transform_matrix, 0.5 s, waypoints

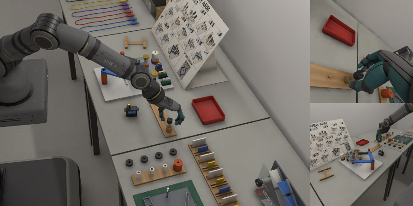R 605 -195 64, 0 0 -100, 94 -34 0, 36, tips 13 15 105, 18 63 105, 3 64 105. Camera 353 -1159 1134, 14 69 -71, 99 -16 4
matrix: 0.342 0.940 -0.001 0.605 0.940 -0.342 0.000 -0.195 -0.001 -0.001 -1.000 0.064; gripper: 0.036; thumb: 0.013 0.015 0.105; index: 0.018 0.063 0.105; middle: 0.003 0.064 0.105

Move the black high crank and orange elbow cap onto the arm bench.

matrix: 0.342 0.940 0.000 0.605 0.940 -0.342 -0.001 -0.195 -0.001 0.000 -1.000 0.083; gripper: 0.037; thumb: 0.013 0.014 0.105; index: 0.017 0.064 0.105
